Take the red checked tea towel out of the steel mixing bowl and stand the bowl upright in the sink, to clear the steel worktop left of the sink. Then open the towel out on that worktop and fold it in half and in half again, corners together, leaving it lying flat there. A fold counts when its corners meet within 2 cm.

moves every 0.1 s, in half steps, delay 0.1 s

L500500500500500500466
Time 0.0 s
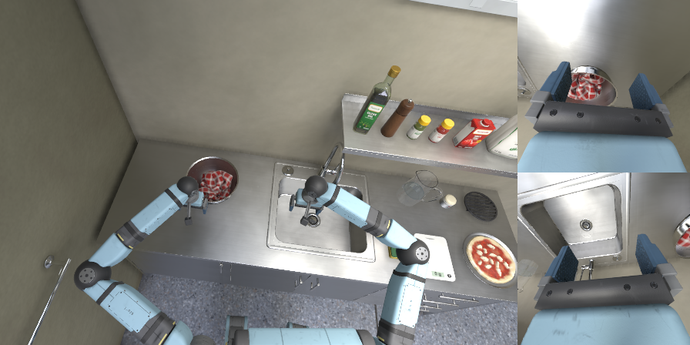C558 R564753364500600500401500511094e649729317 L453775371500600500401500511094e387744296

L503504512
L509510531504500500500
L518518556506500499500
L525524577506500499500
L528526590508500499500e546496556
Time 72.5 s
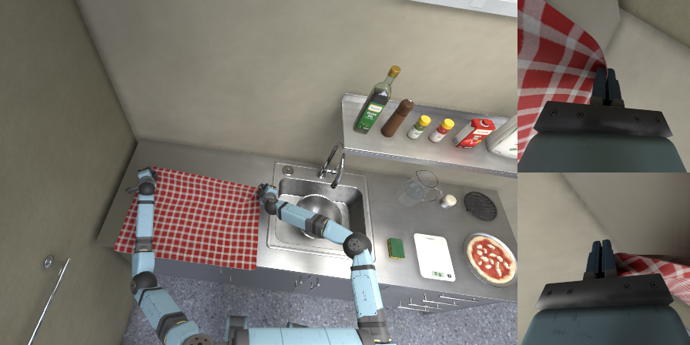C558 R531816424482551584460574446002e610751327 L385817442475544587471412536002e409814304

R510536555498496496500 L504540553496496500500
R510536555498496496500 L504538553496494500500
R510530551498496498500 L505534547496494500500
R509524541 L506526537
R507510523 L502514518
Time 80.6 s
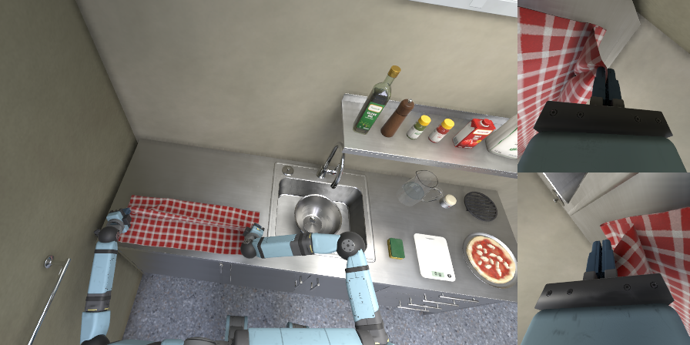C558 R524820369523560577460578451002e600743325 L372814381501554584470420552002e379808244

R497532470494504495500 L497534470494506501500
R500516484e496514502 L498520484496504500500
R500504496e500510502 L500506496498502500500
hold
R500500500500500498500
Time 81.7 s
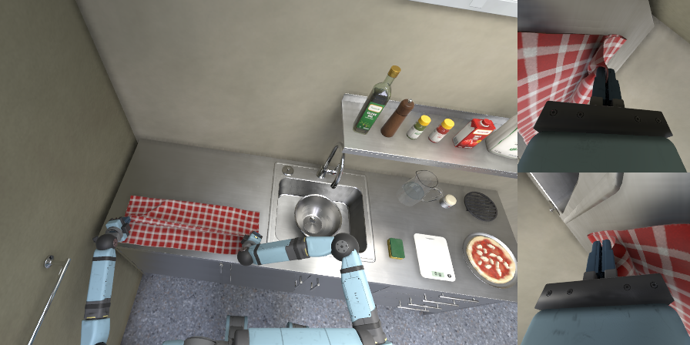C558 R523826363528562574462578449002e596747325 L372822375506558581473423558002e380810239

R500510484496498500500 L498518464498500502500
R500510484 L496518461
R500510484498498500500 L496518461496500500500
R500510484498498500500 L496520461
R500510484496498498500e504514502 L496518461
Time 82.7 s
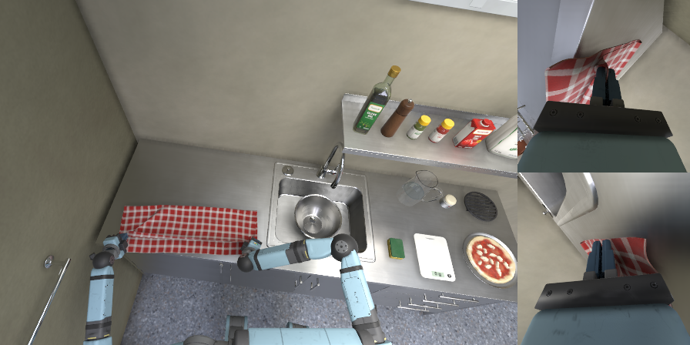C558 R523831356527564572464576445002e597751326 L371829358505561579474424560002e385817224

R500500498500500500517 L498500500498500500517
hold
R500500500
hold
hold
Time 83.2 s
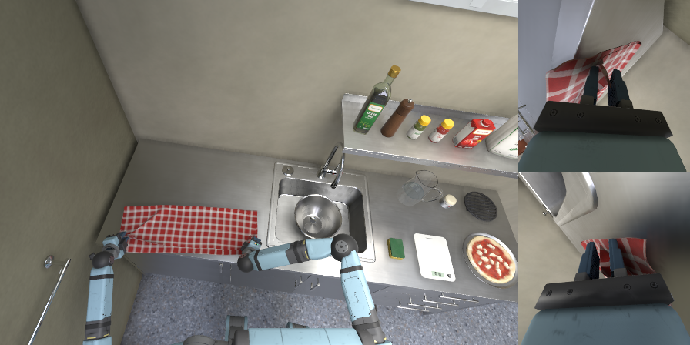C558 R523831356527564572464576445019e597751326 L370830358505562579474425561019e385817224

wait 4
R509498491498498502500 L497500494498496500500
R520496480496496504500 L490498483496490498500
R529492475493494505500 L487496476494486497500
R529490471491494507500 L487496474494486497500
R523486476493502511500 L487494476494484497500
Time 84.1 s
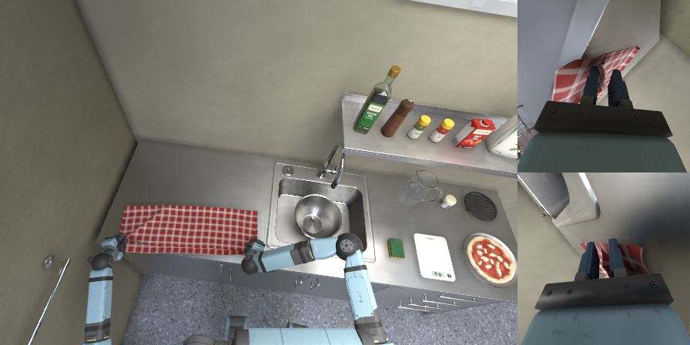C558 R528829352522568570464572441019e605748327 L368829354500564577468428561019e386817221

R514480485494510515500 L486494478492484497500
R507472491494516519500 L490484483491484491500
R503468492493518523500 L497470488490482483500
R503464492493520523500 L499460490488480479500
R503464490493520523500 L499456490488478479500
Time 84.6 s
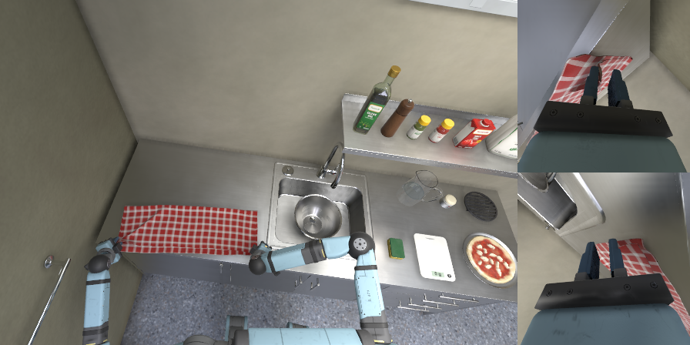C558 R531822348517576563445561442019e615747327 L366824349495571571451437560019e384815221

R503466492495520524500e532506500 L499454490489478477500
R501468492496518522500e526510501 L501458490489480477500
R501474494496514516500 L501466494490484483500
R500482496497510512500 L500476496491488487500
R500492498497506506500 L498488496
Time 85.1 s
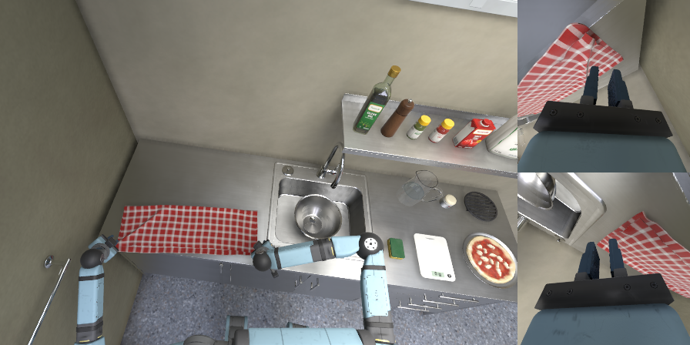C558 R531814346512581558427547450019e621748327 L366813347497578563431453555019e382811224

hold
R500500500500500500500 L500500500500500500500
hold
hold
R495504506500494500500 L507504507500506502500
R488510515498488498500 L517510514497512506500
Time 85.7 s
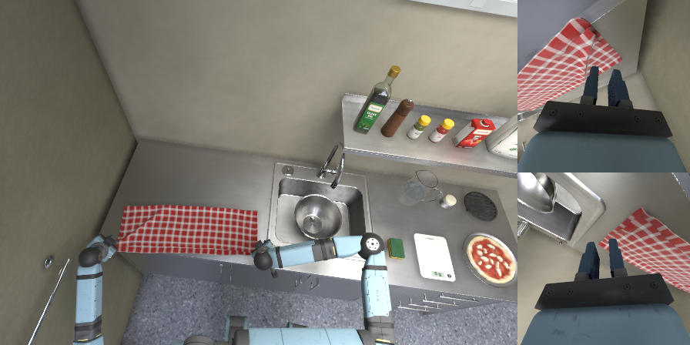C558 R531813345511582556424544452019e622748327 L366812346498579561428456554019e381810225

R483516522495482493500 L530516521495520511500
R477520528495476491500 L541522527492526513500
R474522533495474491500 L545522529492530515500
R474524535493472491500 L547524531494532515500
R474524533493472493500 L549524534494532515500
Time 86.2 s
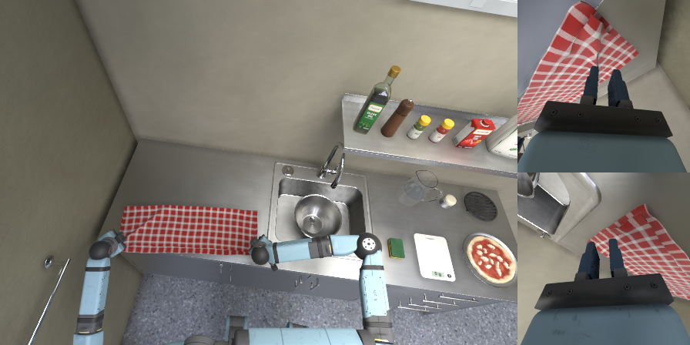C558 R525818353505584554439546435019e618750327 L376817353502582557448452571019e377803231

R474524531495472493500 L547524531492530515500
R477524530497474494500 L543524529492528515500
R479524526497480494500 L539524527494526513500
R484526518496486496500 L530526519497518508500
R488528513 L521530514498510504500
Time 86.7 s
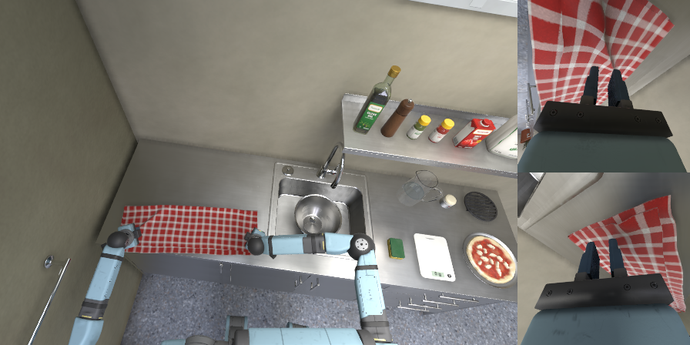C558 R519824360499586551458546422019e614753328 L387823361504586551474452584019e374794238

R491528511500498500500 L515532510e494484515
R491528511 L511530509e495488509
R495520506 L508520505e498494504
L502508500
hold
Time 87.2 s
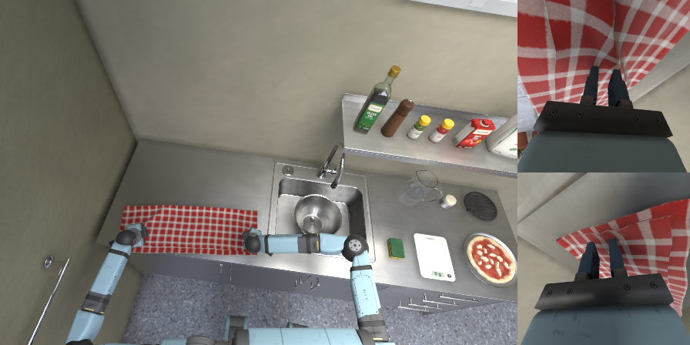C558 R517832363498587550461546420019e611758328 L391831364505587550479452585019e372790242

L500500500
hold
L500502500
R500504500 L500504500
L500506500
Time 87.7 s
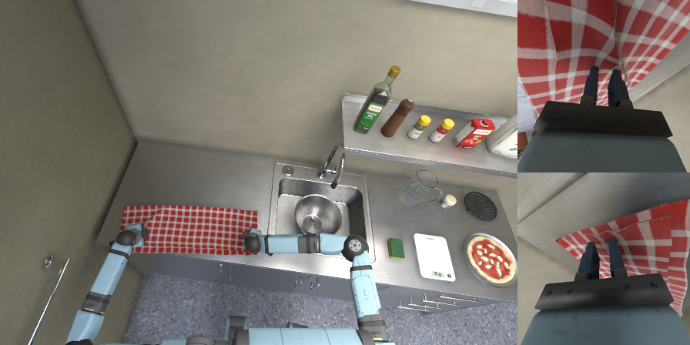C558 R517831363498586550461546420019e611758328 L391832364505587550479452585019e372790242

L500506500
R501504494 L500508498
R502504484 L503508494
R503506470 L505506489
R504506460 L506506485
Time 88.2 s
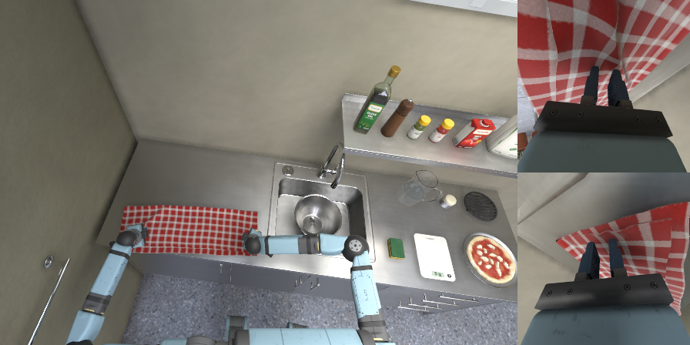C558 R517832362498586550461546420018e611758328 L391832363505586550479452585018e372791241

R503506454 L506506483
R504506450 L506506481
R506506448 L506508481
R505506452 L506508483
R502506462 L506508487
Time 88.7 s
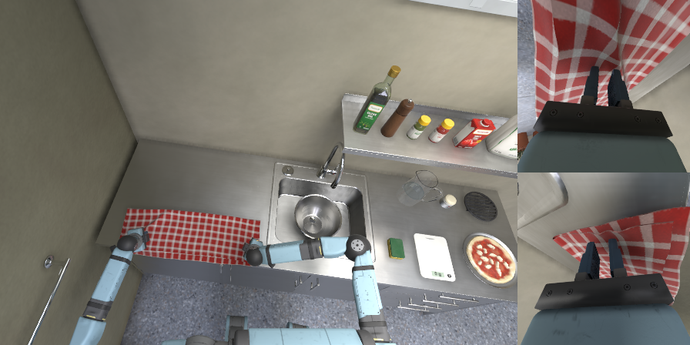C558 R519832348498586551461546420018e613756328 L393832358505586550479452585018e374796236

R501506472 L503506490
R502506484 L501506494
hold
hold
hold
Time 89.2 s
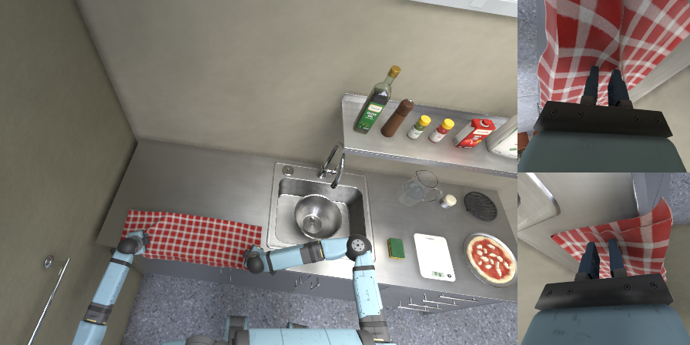C558 R519832343498586551461546420018e613756328 L394832356505586550479452585018e374797235

hold
hold
hold
hold
hold
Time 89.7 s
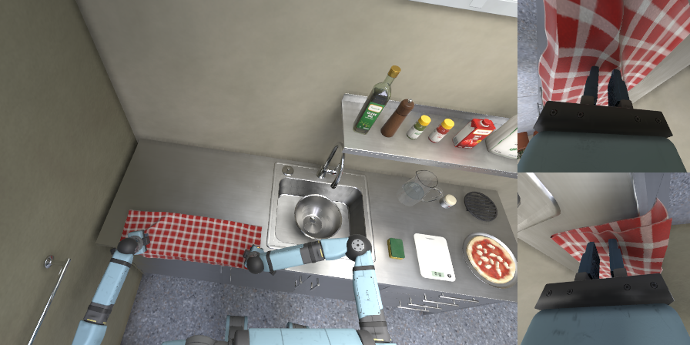C558 R519832343498586550461546420018e613756328 L394832356505587550479452585018e374797235

hold
hold
hold
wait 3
R498488498500500500508 L498488498500500500508
R499468494 L495466493
